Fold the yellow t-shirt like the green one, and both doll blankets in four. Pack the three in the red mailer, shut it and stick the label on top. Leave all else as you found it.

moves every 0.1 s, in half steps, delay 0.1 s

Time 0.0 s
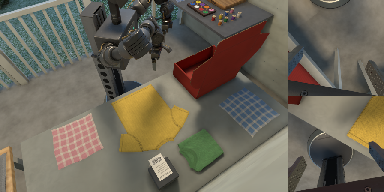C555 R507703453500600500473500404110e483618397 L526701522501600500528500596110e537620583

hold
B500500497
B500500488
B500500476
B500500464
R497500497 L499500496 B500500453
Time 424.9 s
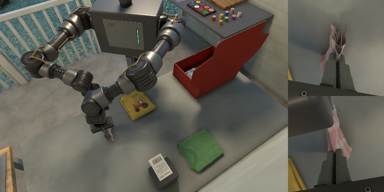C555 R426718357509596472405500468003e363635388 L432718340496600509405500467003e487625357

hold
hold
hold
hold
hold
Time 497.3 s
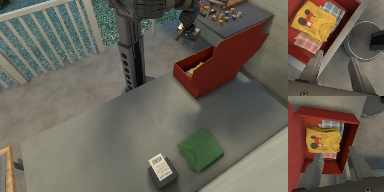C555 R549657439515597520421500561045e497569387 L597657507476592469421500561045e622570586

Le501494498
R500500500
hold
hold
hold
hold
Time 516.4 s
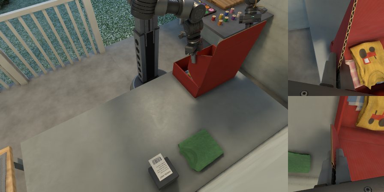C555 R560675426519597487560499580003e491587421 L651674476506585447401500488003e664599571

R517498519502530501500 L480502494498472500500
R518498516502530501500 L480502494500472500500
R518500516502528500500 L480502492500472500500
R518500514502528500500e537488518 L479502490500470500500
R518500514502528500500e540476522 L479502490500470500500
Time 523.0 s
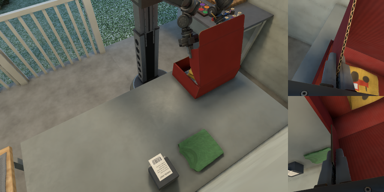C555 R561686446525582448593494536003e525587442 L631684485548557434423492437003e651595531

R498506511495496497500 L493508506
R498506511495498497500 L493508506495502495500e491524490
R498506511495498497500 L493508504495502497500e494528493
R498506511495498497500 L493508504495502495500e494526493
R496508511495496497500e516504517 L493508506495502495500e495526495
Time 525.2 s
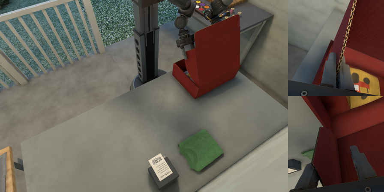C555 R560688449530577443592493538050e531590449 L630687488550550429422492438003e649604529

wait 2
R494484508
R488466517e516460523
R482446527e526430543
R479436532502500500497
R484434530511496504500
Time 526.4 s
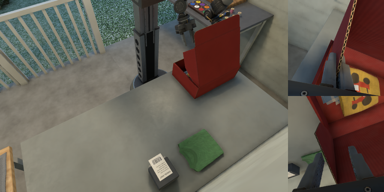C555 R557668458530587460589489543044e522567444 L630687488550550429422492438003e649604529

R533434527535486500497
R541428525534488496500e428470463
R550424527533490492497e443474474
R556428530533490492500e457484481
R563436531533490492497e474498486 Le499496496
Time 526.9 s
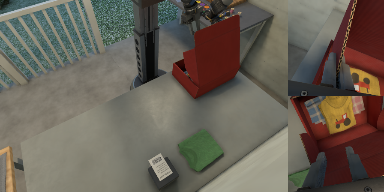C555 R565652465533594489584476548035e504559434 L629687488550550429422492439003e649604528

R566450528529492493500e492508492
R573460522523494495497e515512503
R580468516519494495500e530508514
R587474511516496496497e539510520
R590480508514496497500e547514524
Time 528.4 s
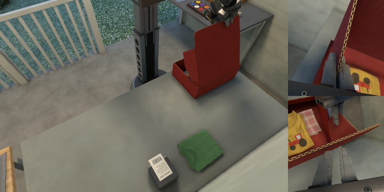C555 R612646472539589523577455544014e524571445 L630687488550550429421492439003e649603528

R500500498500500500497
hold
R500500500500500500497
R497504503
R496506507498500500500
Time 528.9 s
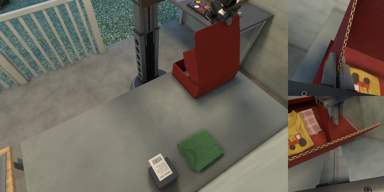C555 R612646472539589523577454545000e524571444 L630687488550550429421492439003e649603528

R494506508
R494506510
R494504510
R494506510
R494506512
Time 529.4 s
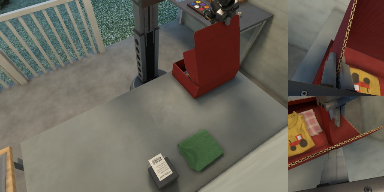C555 R610648473539589522577455545000e523571444 L629687488550550429421492439003e649604528

R493506512
R493508512
R493508512
R493510514
R491510514
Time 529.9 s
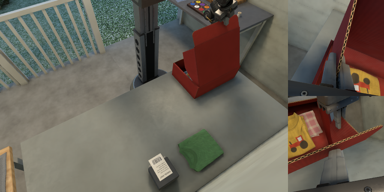C555 R609649475540589522577455545000e523572444 L629688488550549429421491439003e648604527

R491512514
R493514512
R493516512
R493516512
R493516512
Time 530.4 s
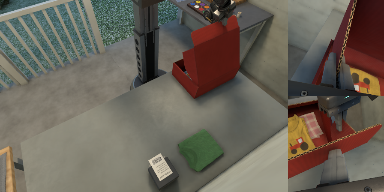C555 R608650477540589522577455545000e523573443 L629688488550549429421491439003e648604527

R493518512
R493518512
R493518512
R492518510
R494520510
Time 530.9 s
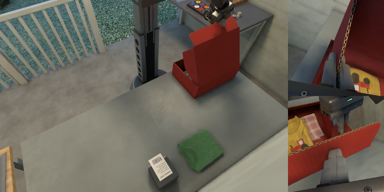C555 R607653479540589522577454545000e523575443 L629688488550549429421491439003e648604527

R494520510
R494520508
R494518508
R496518507
R495518505
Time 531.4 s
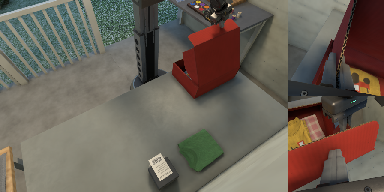C555 R607656480540589522577454545000e523577442 L629688488550549429421491439003e648604527

hold
hold
hold
R497508505
R495512505503500503500
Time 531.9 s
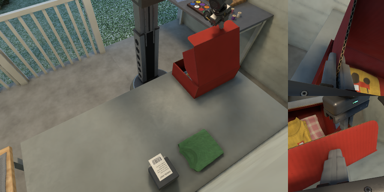C555 R607657480540589522577454545000e523578442 L629688488550549429421491439003e648604527

R494516508
R494518508500502502500
R494518510496502501500
R494520510494502501500
R494520510494502501500
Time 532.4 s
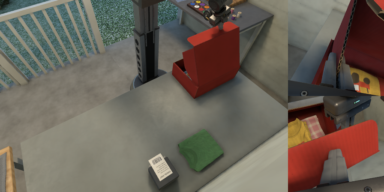C555 R606659480540589521578455544000e524579442 L629688488550549429421491439003e648604527

R494520510494502501500
R494520508492502502500
R493522506492502502500
R495524505493504504500
R495526503493504504500
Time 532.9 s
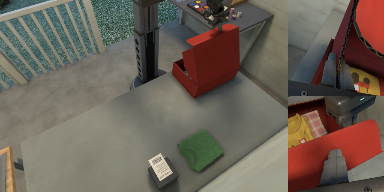C555 R606662481542590514578457545000e526579444 L629688488550549429421491439003e648604527

R497524503494502501500
R496524501494502501500
R498524500494502501500
R498524499492504502500
R499522496492504502500
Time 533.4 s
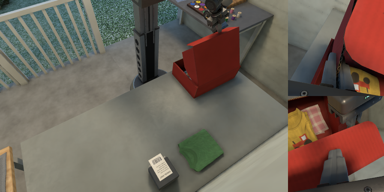C555 R606665481543590506579459545000e528580446 L629688488550550429421491439003e648604527

R501522496492504502500
R502520491492502502500
R502520491492502502500
R502518491494504501500
R504518489494504501500
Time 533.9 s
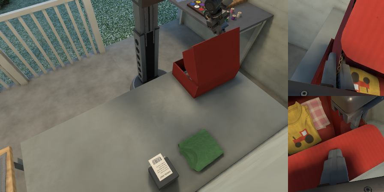C555 R607668480543590498580463546000e530580449 L629688488549551429421491439003e648603527

R504516489494502501500
R503518487494502501500
R504520483e505508505
R506522480e505508505
R500502498500500500500e500500500 L501502498500500500500
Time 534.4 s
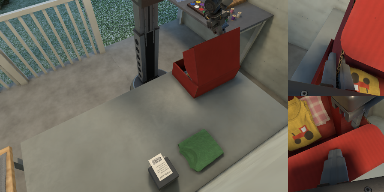C555 R608669479543590494581464546000e532580451 L629688487550550429422491439003e648603526

R499500504e500506498
Re500506498
R502506500
hold
hold
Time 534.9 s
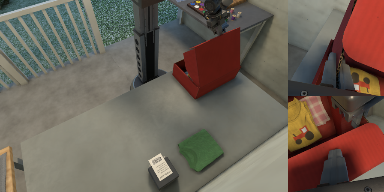C555 R608668479544590494581464546000e532580451 L630688487550550429422491438003e648603526

hold
R500502502504498499500
R499498502
R494494501504498499500
R489492498
R482490494
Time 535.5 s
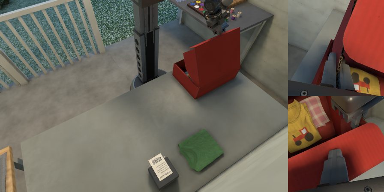C555 R607667479544590496580463546000e531580450 L630688487550550429422491439003e648603526

R474490487 L498500500
R472492484
R471496480
R473498482
R476498483
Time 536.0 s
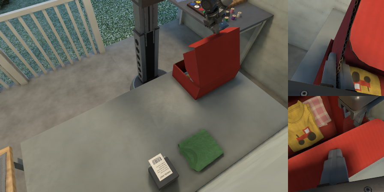C555 R602665478545589497580462546000e526578445 L629688487550550429421492439003e648603526

R483500490
hold
hold
hold
L502500500500498502540
L502500500500498502540
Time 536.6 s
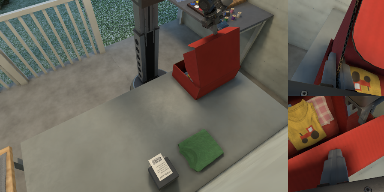C555 R599664476544590496580462546000e524577443 L629688487550550429421492439003e648603526

L502500500500498502540
L500500500500500502540
L498500499500500500531
L498500499500500500500
hold
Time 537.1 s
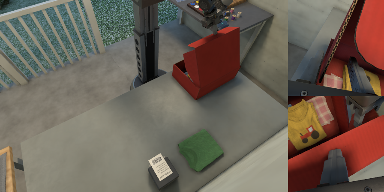C555 R599664476544590496580462546000e524577443 L630688487549551429421491439047e648603526

hold
hold
hold
L491506516503498503500e517524537
L481514535508494506503e537552580
L473522560514490509500e552580626
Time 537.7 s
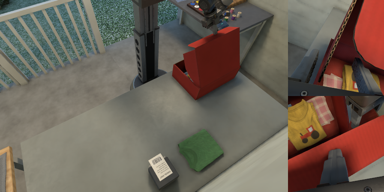C555 R599664476544590496580462546000e524577443 L629688488549552430422491438060e649604528

L471522570517488510497e540576636
L475520568517486512500
L481514552517488512497
L498508535515492511500
L516502525512496507497
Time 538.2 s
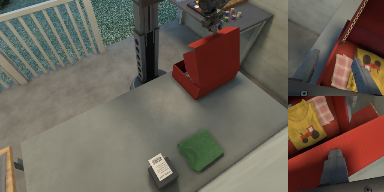C555 R598664476544590496580463546000e524577443 L623693503551565444430494429057e658621559

L540498523508498506500
L556496528505500505497
L555494524503502503500
L537498518503502505497e503486559
L532500513503504505500e488520599
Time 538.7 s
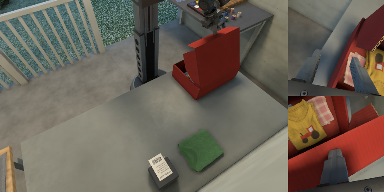C555 R598664476544590496580463546000e524577443 L633693510549571450431496427051e661616576

L540496511506510507497e492504598
L549490507506518509500e498466570
L549484491507522511497
L550490484509522512500
L551486474509520512497
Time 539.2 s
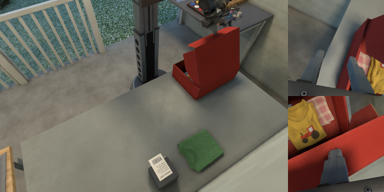C555 R598664476544590496580463546000e524577443 L643692512538577449425494435042e661612594

L552484469507520513500
L552482459507522513497
L551480453509522512500
L542480453507518511497
L532486462506514509500
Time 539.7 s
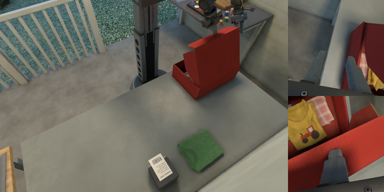C555 R598664476544590496580462546000e524577443 L656688503521584449414490449036e662605594

L517492477503508505497
L506496490
L500498498500500500497
hold
L500500500500500500497
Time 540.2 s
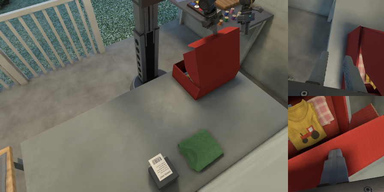C555 R598664476544590496580462546000e524577443 L660686498514586450412488454027e663604590

hold
L505500495502500500497
R500504500 L510500481505500503500
R497508505 L518500461508500506497
R491516514 L524500443512500507500
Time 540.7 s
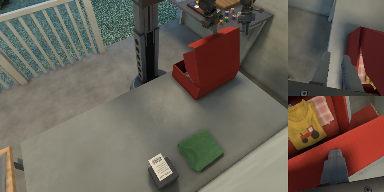C555 R598664476544590496580462546000e524577443 L661686497513586451412488454021e663604588

R487524522e508508506 L527500432514500509497e502488403
R485528524 L526500428517500510500e497490400
R484530526 L522500429517498510497e492492393
R484532526 L515502433514498507500
R484534526 L508504430514500505497
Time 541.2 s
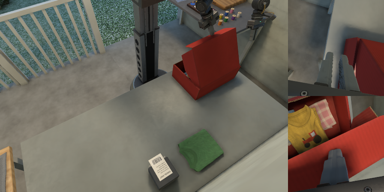C555 R596669481544590496580462546000e526580444 L667686481506592462413486453012e663603566

R483534524 L498508429513500503500
R484534526 L485514426511500504497
R487532522 L474518424511500502500
R488530519 L471518429511500502497
R489526515 L472514441509500502500
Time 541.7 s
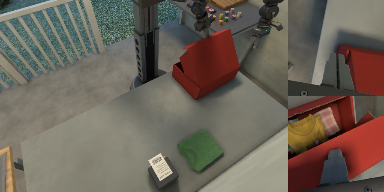C555 R592677487544590496580462546000e528586446 L666689463502596472414487451002e656603541

R493522512 L480510459506500501500
L489506480
R499504502
hold
hold
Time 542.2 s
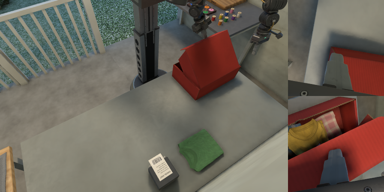C555 R590681489544590496580462546000e529589447 L661691454501597477414489451000e649605528

hold
R498504500 L487502489
R497508503 L472504476502498500500
R496516507 L452508462504498499500
R494520510 L442512452504498499500
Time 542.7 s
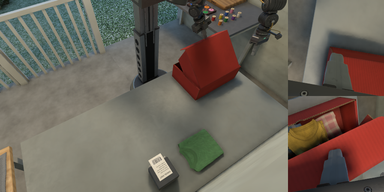C555 R590682490544590496580462546000e529589447 L659691452501597477414489450000e647605526

R492524510 L437520449504500499500
R491528512 L440526454503498497500
R493530512 L443530460503498497500
R493530512 L446532463503498497500
R494528510 L447536465504498499500
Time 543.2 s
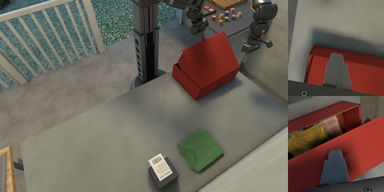C555 R588688493544590496580462546000e531594448 L645696441503598480414492449000e636609513

R494530510 L450540469504498499500
R494530510e495542497 L450544473
R494530510e494546499 L451550476
R494528508 L456558479
R495526505 L461568484
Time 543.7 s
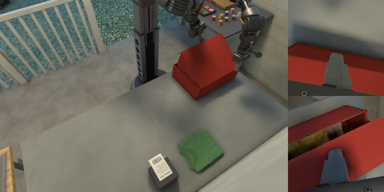C555 R586695495544590496580462546000e530603449 L632707434504598483415494448000e621615502

R497520505 L472572494500500498500
R499516502 L480572501
L489560505e436548490
R500504500 L495544503e450538495
L499522502
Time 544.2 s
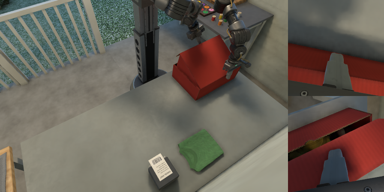C555 R586699496544590496580462546000e530607449 L625724433504598483415494448000e603628497

L500510500
hold
hold
hold
R501504498 L500500502
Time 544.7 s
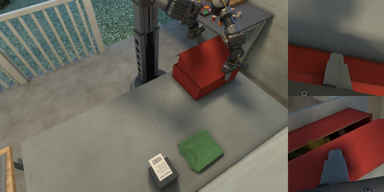C555 R585699497544590496580462546000e530607450 L625727433504598482415494448000e600631497

R501508496 L499500504e522492505
R503512495 L499500504e528490506
R503512495 L499500502e526490506
R503512495e493520497 L497500505e524494505
R503512495e491524496 Le517496504
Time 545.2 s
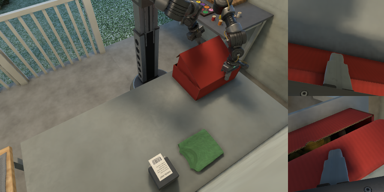C555 R586701496544590496580463546000e530608449 L625726433504598482415494448000e604629498

R503514495e491524496
R503514497e493520497
R503514495498500499500e494520499
R503512495e494518499
R503512495e496512499
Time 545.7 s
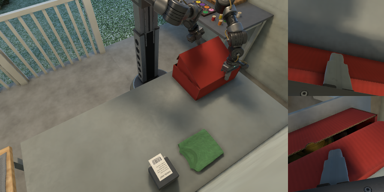C555 R586704495544590496580462547000e528613449 L624726434505598482415494448000e607628499

R503512495500500500500
R503514495
R503514495
R503514493
R503512493
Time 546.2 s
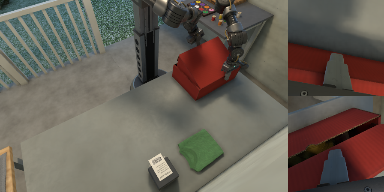C555 R586707495544590497580463547000e527616449 L624726434504598482415494448000e606628499

R504512493
R505512495
R503508495
hold
R501500498
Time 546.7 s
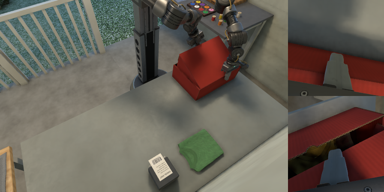C555 R587710494544590497580463547000e527618449 L624726434504598482415494448000e607628499

hold
hold
hold
L499486502500500502500
L499468502501502504500
L499446502501502506500
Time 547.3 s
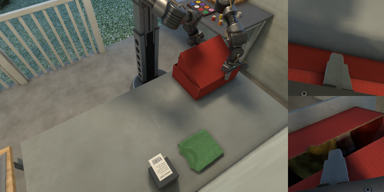C555 R587710494544590496580463547000e527618449 L624726434504598482415494448000e608628499

L501438506502502508500
L500436510502500508500
L498444519501500506500
L492452535501500504500
L486456553e577464550
